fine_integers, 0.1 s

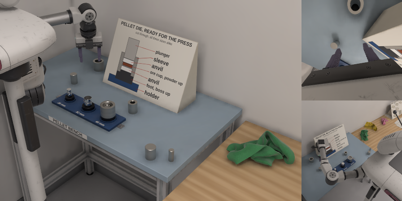R 732 210 121, 7 9 -99, 73 -68 -1, 67. Base. Camera -449 -1058 992, 66 52 -54, 62 -79 0
73188,20983,12105,-28285,-12370,-1529,6725,0,0,0

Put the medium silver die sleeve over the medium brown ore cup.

77186,24392,11809,-28913,-11307,-911,6725,0,-2,-1
